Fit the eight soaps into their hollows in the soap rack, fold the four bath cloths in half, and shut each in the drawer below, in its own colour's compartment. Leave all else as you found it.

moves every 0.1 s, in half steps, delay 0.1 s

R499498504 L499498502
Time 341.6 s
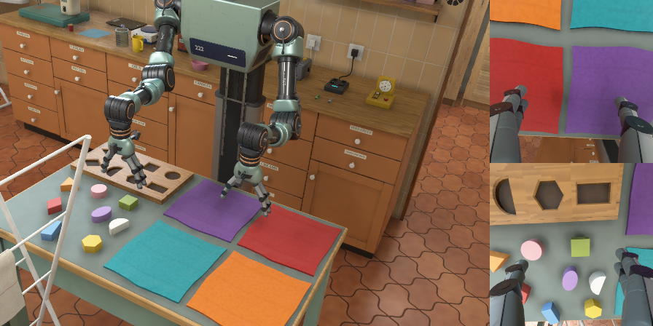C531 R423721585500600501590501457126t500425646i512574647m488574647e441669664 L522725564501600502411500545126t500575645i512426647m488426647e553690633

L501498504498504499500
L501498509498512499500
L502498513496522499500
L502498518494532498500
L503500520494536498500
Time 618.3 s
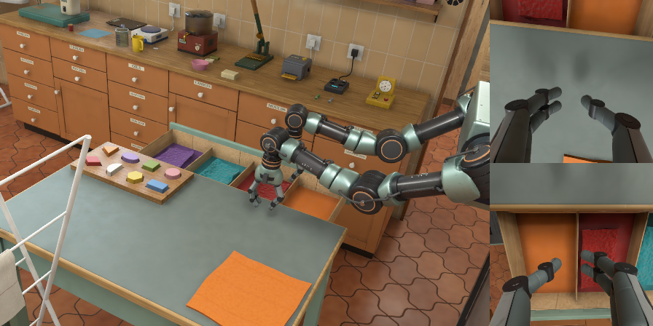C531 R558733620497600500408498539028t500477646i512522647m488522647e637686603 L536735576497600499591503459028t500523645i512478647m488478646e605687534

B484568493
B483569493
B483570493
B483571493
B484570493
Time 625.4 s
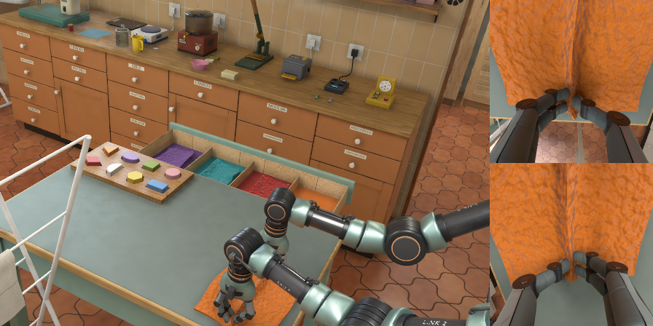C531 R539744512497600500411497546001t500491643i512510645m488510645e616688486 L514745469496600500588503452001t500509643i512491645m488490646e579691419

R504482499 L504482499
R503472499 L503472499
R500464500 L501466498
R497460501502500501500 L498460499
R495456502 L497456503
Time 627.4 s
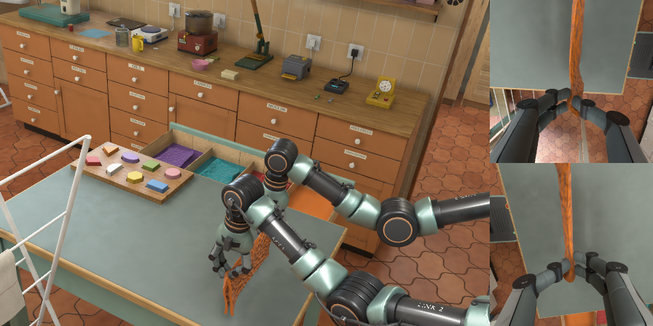C531 R533708515494600502411494546001t500491643i512510645m488509645e608676489 L508710472494600501588506452000t500508643i512492645m488490646e572679424

hold
hold
hold
hold
hold
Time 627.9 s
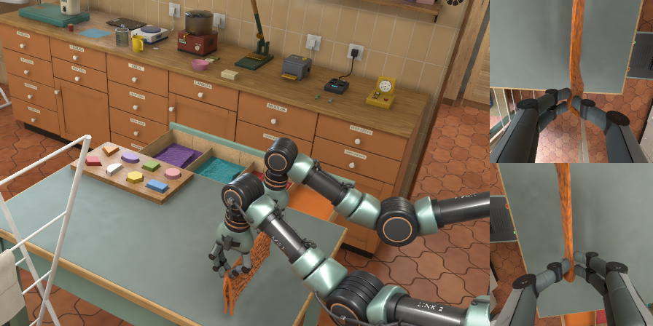C531 R533708516494600502411493546001t500491643i512510645m488509645e608676489 L508710472494600501588506452000t500508643i512492645m488490646e572678424

hold
hold
hold
B501496500
B502490500
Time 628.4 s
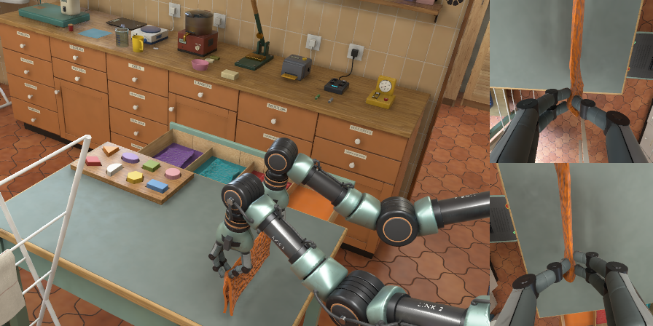C531 R533708516494600502411493546001t500491643i512510645m488509645e608676489 L508710472494600501588506452000t500508643i512492645m488490646e572678424

B503483501
L504498506499500502500 B504476501
B505470500
B506464500
B507458501
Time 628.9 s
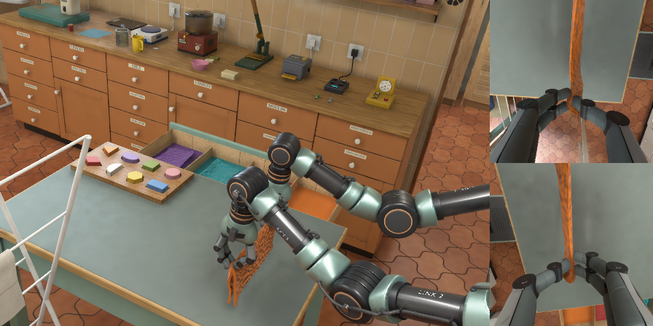C531 R536708525494600503411493546001t500491643i512510645m488509645e612676499 L512710482493600501588507452000t500508643i512492645m488490646e576679434

B507452501
B508448501
B510442501
B510440501
B510435501
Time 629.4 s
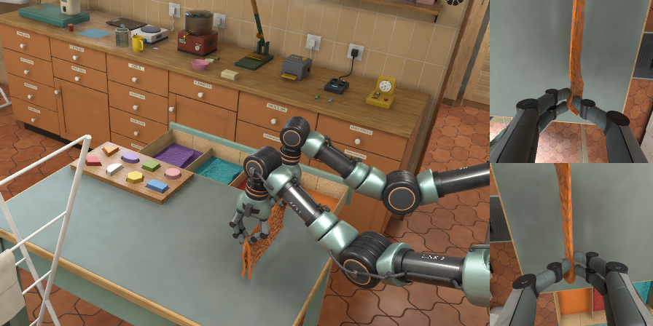C531 R546708550494600503411493546001t500491643i512510645m488509645e621676524 L521710507493600501588507453000t500508643i512492645m488490646e585679460

B511433502
R504496499 B512430502
B512429501
B512430501
B512429501
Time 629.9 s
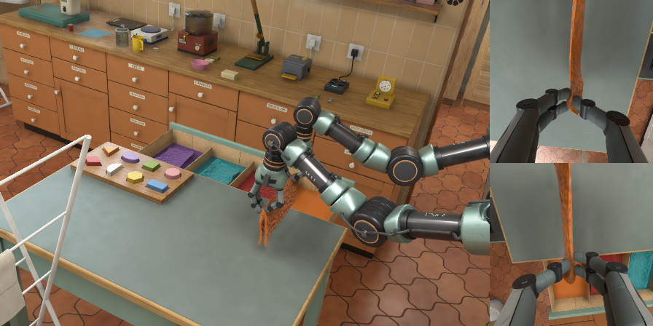C531 R558708585494600502411493545001t500491643i512510645m488509645e633676559 L533710542493600501588507453000t500508643i512492645m488490646e598679494

B511431502
B511434502
B511433501
B510436501
B509442501
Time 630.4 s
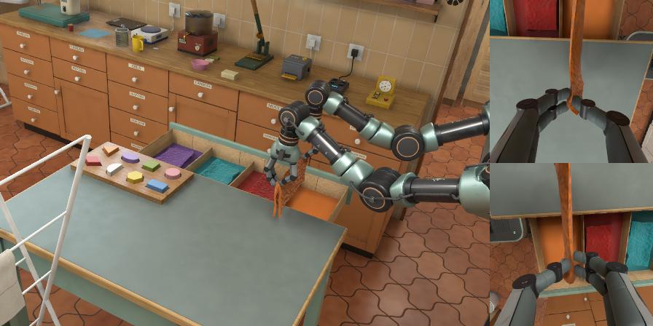C531 R570708620494600502411493545001t500491643i512510645m488509645e645676595 L546710577493600501588507454000t500508643i512492645m488490646e610679530

B509446501
B509450501
B508456501
B506461501
B505467501
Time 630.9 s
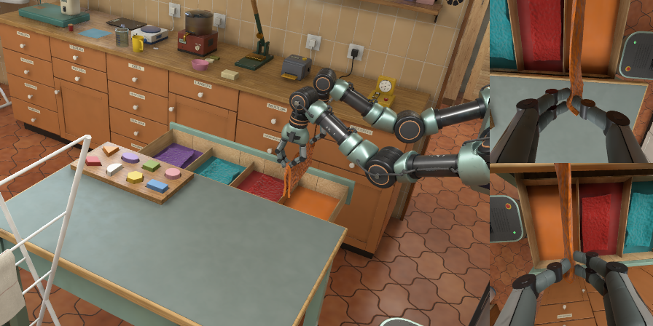C531 R579708649494600502411493544001t500491643i512510645m488509645e655676623 L555710605493600501588507454000t500508643i512492645m488490646e620679558

B504474500
B504479500
L500498494 B502486500
B501493500
hold
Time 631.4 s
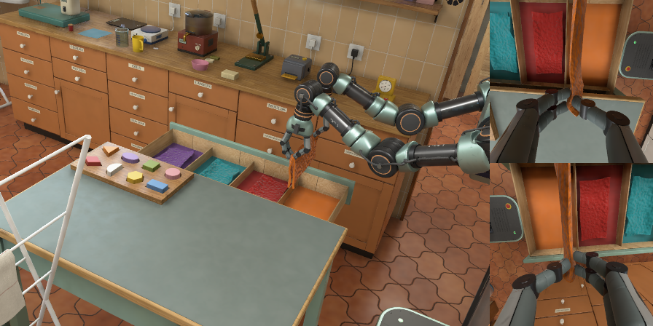C531 R584708661494600502411493544001t500491643i512510645m488509645e659676636 L560710618493600501589507454000t500508643i512492645m488490646e625679571

hold
hold
hold
hold
hold
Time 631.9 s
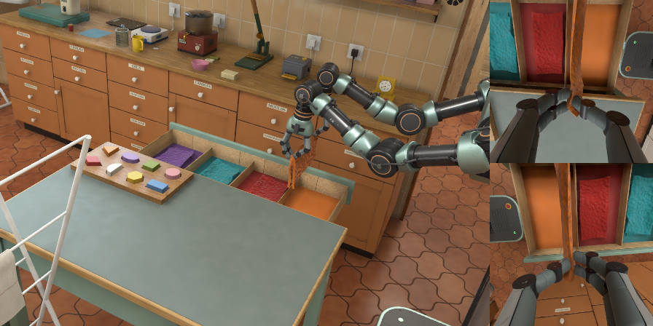C531 R584708661494600502410493544001t500491643i512510645m488509645e659676636 L560710617493600501589507454000t500508643i512492645m488490646e625679571

hold
hold
hold
hold
hold
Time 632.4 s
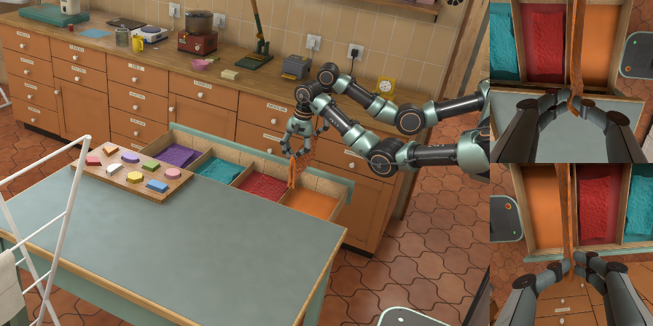C531 R584708661494600502411493544001t500491643i512510645m488509645e659676636 L560710618493600501589507454000t500508643i512492645m488490646e625679571

hold
hold
hold
hold
hold
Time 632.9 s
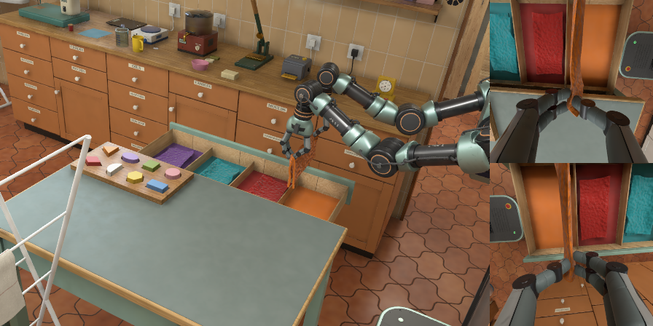C531 R584708661494600502411493544001t500491643i512510645m488509645e659676636 L560710618493600501589507454000t500508643i512492645m488490646e625679571

hold
R507504498 L506502496
R510510495498500499500 L510508495
R515516493499500497500 L515516493499500497500
R519520490499500497500 L519522490
